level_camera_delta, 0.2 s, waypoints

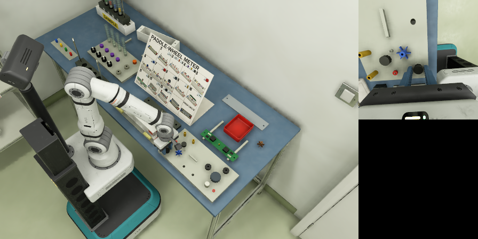R -55 1339 738, 1 100 0, -72 0 -70, 30. Base. Camera 1356, 0 83 56, 100 0 0

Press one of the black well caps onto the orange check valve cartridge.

R500500500500500500485 B500500500
